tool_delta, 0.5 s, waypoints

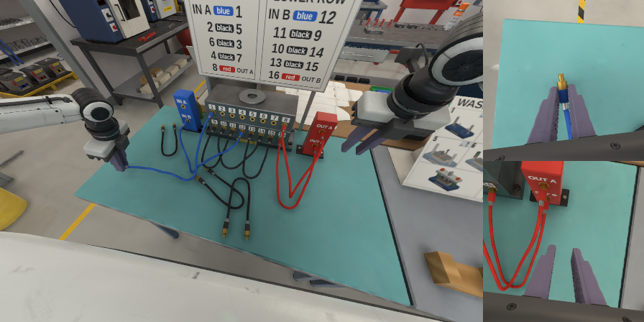R 297 316 292, 8 96 28, 96 0 -28, 25. L -428 463 343, -31 95 2, 6 0 100, 15. Base. Head 10 52. Camera 1364, 0 79 62, 100 0 0

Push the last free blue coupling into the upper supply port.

R500500500 L484552442481500560485 B500500500 E500500
